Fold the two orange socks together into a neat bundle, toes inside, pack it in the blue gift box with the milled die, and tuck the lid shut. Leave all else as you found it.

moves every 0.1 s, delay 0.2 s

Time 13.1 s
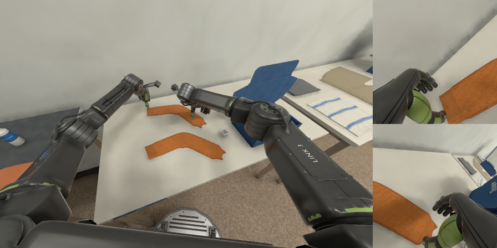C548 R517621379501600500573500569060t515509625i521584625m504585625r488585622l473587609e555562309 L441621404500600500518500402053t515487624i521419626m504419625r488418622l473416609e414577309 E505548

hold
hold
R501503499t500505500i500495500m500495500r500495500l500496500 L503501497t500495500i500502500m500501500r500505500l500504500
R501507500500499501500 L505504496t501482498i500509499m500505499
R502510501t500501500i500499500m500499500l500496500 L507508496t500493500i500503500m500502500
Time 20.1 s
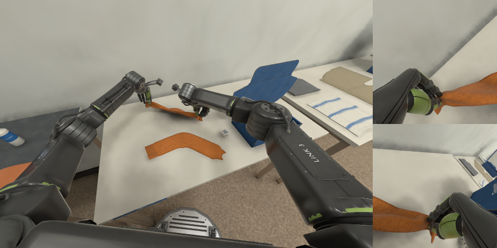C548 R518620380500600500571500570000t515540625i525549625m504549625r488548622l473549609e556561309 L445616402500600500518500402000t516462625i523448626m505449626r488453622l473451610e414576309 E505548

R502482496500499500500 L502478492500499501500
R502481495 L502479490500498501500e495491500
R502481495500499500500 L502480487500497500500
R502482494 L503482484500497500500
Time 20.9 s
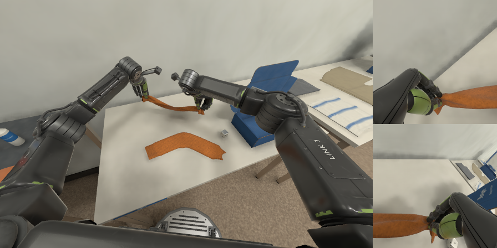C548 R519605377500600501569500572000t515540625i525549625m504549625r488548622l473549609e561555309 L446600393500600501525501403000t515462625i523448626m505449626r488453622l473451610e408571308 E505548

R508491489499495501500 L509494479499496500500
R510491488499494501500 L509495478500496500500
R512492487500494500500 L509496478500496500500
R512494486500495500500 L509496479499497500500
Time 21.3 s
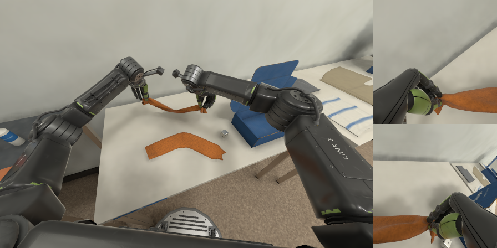C548 R521600373500600500565500576000t515540625i525549625m504549625r488548622l473549609e568552308 L449597385500600500531500405000t515462625i523448626m504448626r488453622l473451610e406571307 E505548

R512495486500496500500 L509497479499497500500
R512495487500496500500 L509497479500497500500e499500499
R513496487500496500500 L509497480500497500500e498499499
R514497487500496500500 L509497480500497500500
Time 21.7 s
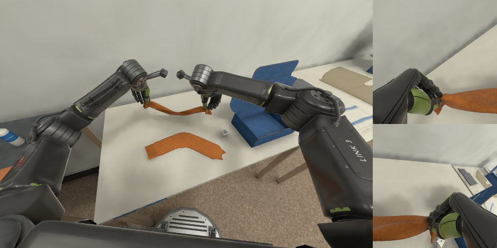C548 R525597368500600500559500581000t515540625i525549625m504549625r488548622l473549609e577551307 L452596376500600500536500407000t515462625i523448626m504448626r488453622l473451610e405573306 E505548

R514497487500496500500 L511498479499497500500
R514497487500497500500 L512498480499497500500
R512498487499497500500 L510498482
R511499488499497500500 L507499484500498500500e500497501
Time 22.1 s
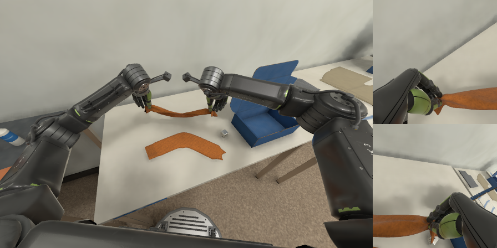C548 R531596363500600501554500584000t515540625i525549625m504549625r488548622l473549609e585550304 L456596367500600501541500409000t515461625i523448626m504448626r488453622l473451610e405573305 E505548

R508499491500498500500 L505499486e499494501
R506499493500498500500 L504498489e499494501
R503499496 L502499494500499500500e500496501
R502499498 L501499497
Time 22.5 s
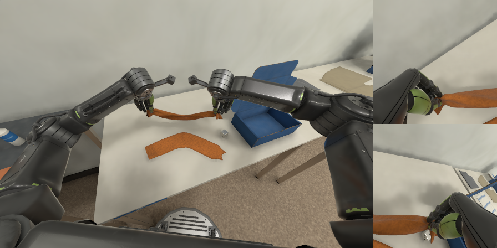C548 R535596358500600500551500586000t515540625i525549625m504549625r488548622l473549609e591550301 L459596361500600501543500410000t515461625i523448626m504448626r488453622l473451610e404573306 E505548

hold
hold
hold
hold
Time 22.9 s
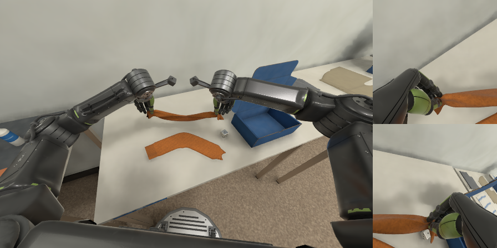C548 R536596357500600500550500587000t515540625i525549625m504549625r488548622l473549609e593550300 L459596359500600500544500410000t515461625i523448626m504448626r488453622l473451610e404572306 E505548

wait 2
R500500496 L501500496
R501501492 L501502492e496496499
R501504489 L500504488e493492498
R501506487 L500505486e492491497
R501507487 L500507487e491492496
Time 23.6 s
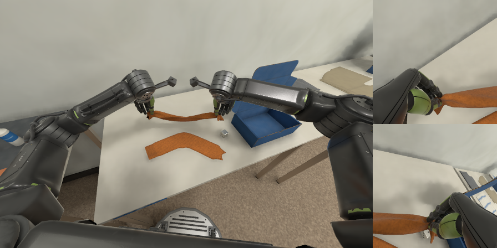C548 R536596356500600500550500587000t515540625i525549625m504549625r488548622l473549609e593550300 L460596358500600500544500410000t515461625i523448626m504448626r488453622l473451610e404571305 E505548

R501509488 L499508488
R500510489 L499510489
R499511491 L500511491
R499513493 L500512494
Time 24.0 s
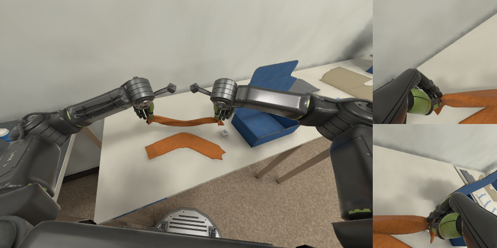C548 R536600351500600500550500587000t515540625i525549625m504549625r488548622l473549609e595552299 L459600353500600501544501410000t515461625i523448626m504448626r488453622l473451610e400568304 E505548

R500514495 L500513495
R500513495 L501513494
R500512494 L501512493
R500509490 L501508490
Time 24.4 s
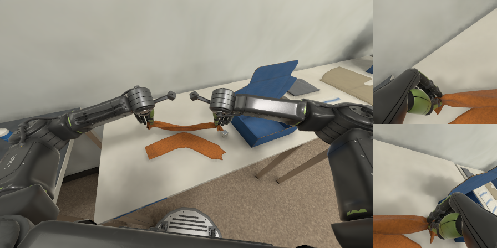C548 R536606348500600500550500587000t515540625i525549625m504549625r488548622l473549609e595555298 L459605350500600501544500410000t515461625i523448626m504448626r488453622l473451610e399571302 E505548

R500506487 L500505487
R501506486 L500506486
R501507486 L500507487
R501508487e501508498 L500508487
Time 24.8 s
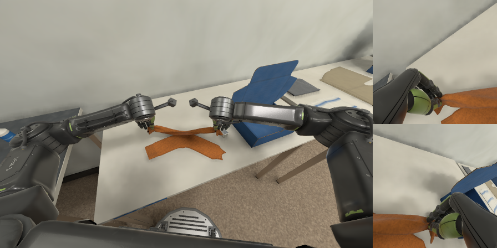C548 R536610345500600500550500587000t515540625i525549625m504549625r488548622l473549609e596558298 L459610346500600501544500410000t515461625i523448626m504448626r488453622l473451610e398574300 E505548

R500508488e501510498 L500509488
R500509489 L501509488
R500510489 L500509489
R500510490 L500510491
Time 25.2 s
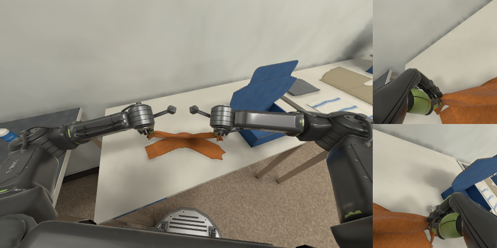C548 R536614340500600500550500587000t515540625i525549625m504549625r488548622l473549609e597561297 L459613341500600501544500410000t515461625i523448626m504448626r488453622l473451610e397576299 E505548

R500509492 L500509492e498502497
R501508494 L501508493e499500499
R501505496 L501505495e500501499
R501503497
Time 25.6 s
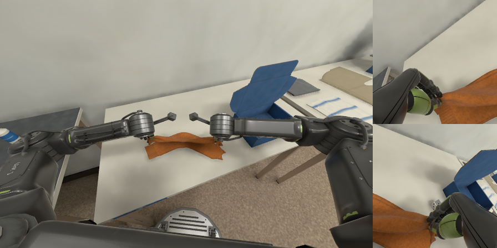C548 R535618336500600500550500587000t515540625i525549625m504549625r488548622l473549609e598563296 L459618337500600500544500410000t515461625i523448626m504448626r488453622l473451610e396578297 E505548

hold
L500499499
hold
hold
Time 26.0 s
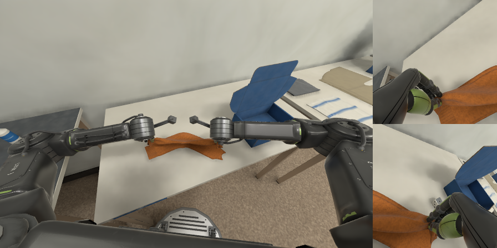C548 R536621335500600500550500587000t515540625i525549625m504549625r488548622l473549609e598564296 L459620336500600500544500410000t515461625i523448626m504448626r488453622l473451610e396578297 E505548

hold
R500502498 L500502498
R500506496 L500506496
R500510494 L500510494
R500512493 L501513493
R501514493 L501515493
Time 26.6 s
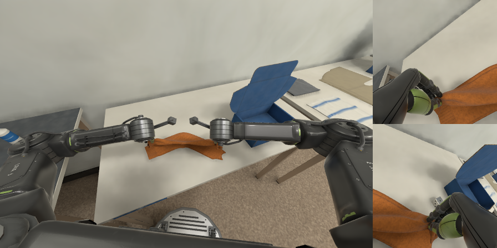C548 R536622334500600500550500587000t515540625i525549625m504549625r488548622l473549609e598565296 L459621336500600500544500410000t515461625i523448626m504448626r488453622l473451610e395579296 E505548

R501515494 L501516493
R501515493 L500516494
R500514493 L500514494
R500512494 L500511495
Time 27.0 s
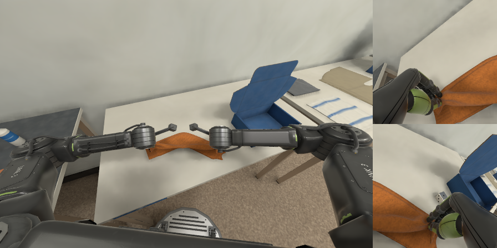C548 R536628332500600500550500587000t515540625i525549625m504549625r488548622l473549609e598569295 L459628333500600500544500410000t515461625i523448626m504448626r488453622l473451610e395582294 E505548

R500508496 L500507497
L500503498
hold
L500500499
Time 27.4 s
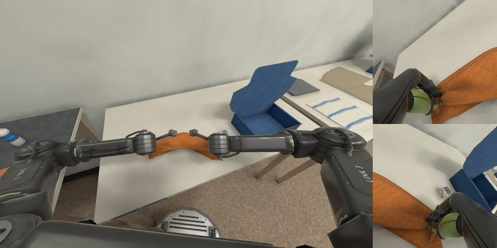C548 R536633330500600500550500587000t515540625i525549625m504549625r488548622l473549609e598571294 L459633332500600501544500410000t515461625i523448626m504448626r488453622l473451610e395584293 E505548

hold
Rt503522491i495487494m501494497l499500501 Lt502476490i497514495
Rt502511496i496497499m500504500r499508501l497508502 Lt501487495i498504498m500498499r499492501l498494501
Rt500488500i497515502m500519502r499519502l497523503 Lt500509499i500483502m499488500r499480502l497479502
Rt500472500i497529501m500530502r499531501l500531500 Lt500524499i499476500m500477500r499471500l499471500
R501501499t501468500i498532499m500525500r500529499 Lt501527500i499472499m500480500r500479499l501478499
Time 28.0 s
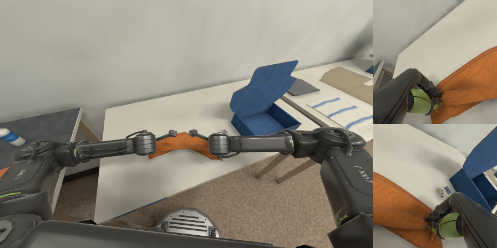C548 R536633330500600500550500587000t515540624i525549625m504550625r487549622l471551610e598571294 L459633332500600501544500410000t515462625i522448626m504448625r487451622l472450610e395584293 E505548

Ri498529495m501519497r501517498 Lt500519500i498476495m500485500r501490498
Rt500492499i497521494m500516496l502507499 Lt500507500i498482495m500491500r501493499l502493499
Rt500499500i498513496m500513498 Lt500501500i499490497m500493500
Ri499507498l501503499 Li501501501m500495500
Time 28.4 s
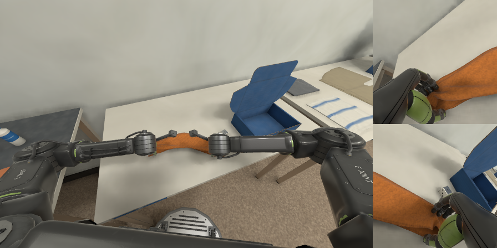C548 R536634330500600500549500587053t515511624i521580625m504579625r487582622l471581610e598572294 L459633332500600500544500410047t515486624i521422625m504425625r487424622l471422610e395584293 E505548

Ri500502500 Li501506503m500496500
R500499499t500501500i500498501m500499501 Li501507502
Ri501496502m500496502 Li500504501
Ri501495502m500493502 Lm499499500
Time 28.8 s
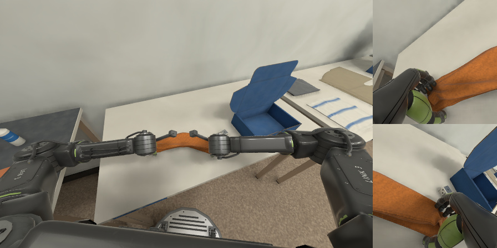C548 R536634330500600500550500587067t515510624i520592622m504591623r487583622l473585609e598572294 L459633331500600500544500410055t515487624i521416624m504419625r487419622l473417610e395584293 E505548

Ri501495502m500493501
Ri500495502m500494501 Lm499500501
Ri500496502m500495501
hold
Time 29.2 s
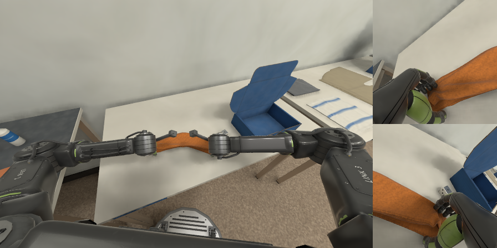C548 R536634330500600500550500587061t515511624i521587624m504585625r487583622l473586609e598572294 L459633331500600500544500410053t515487624i521419625m504418625r487419622l473417610e395584293 E505548

Ri501498501 Lm500501500
hold
R500499499 L500498499m501501500
R500492499m500500499 L501491499
R500483499i500499499 L501483499
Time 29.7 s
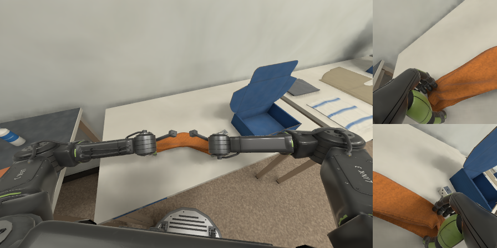C548 R536634330500600500550500587056t515511624i521582626m504581626r487583622l473586609e598572294 L459633332500600500544500410053t515487624i521419625m503419626r487419622l473417610e395584293 E505548

R500478499i500500499m500501499 L501478499e500490506
R500480499i500501499m500502500 L500479499
R500488499 L500487499
L500495500
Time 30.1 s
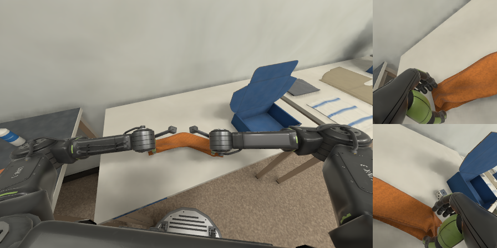C548 R536627330500600500550500587056t515511624i521582625m504582625r487583622l473586609e598569295 L459626331500600501544501410052t515487624i521420625m504420626r487419622l473417610e395582294 E505548

hold
hold
hold
hold
